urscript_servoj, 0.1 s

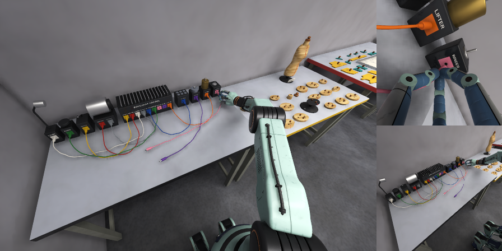R joints 34 73 46 -74 -45 113, 756 -345 48, 93 17 -32, 32 -79 53, 1, tips 0 -8 147, 8 4 147, -7 5 147. Torso joints 255. Base. Camera 45 181 681, 62 -24 -75, -37 -93 0
servoj([0.5954, 1.2747, 0.8061, -1.2943, -0.7878, 1.9753])
rq_move(253)
set_thumb([0.000, -0.008, 0.147])
set_index([0.008, 0.004, 0.147])
set_middle([-0.007, 0.005, 0.147])
set_torso([0.255])
set_base([0.000, 0.000, 0.0000])

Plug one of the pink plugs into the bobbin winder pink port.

servoj([0.5808, 1.2572, 0.8443, -1.2207, -0.7418, 1.9279])
rq_move(255)
set_thumb([0.000, -0.009, 0.145])
set_index([0.007, 0.004, 0.147])
set_middle([-0.007, 0.003, 0.145])
set_base([0.000, 0.000, 0.0002])
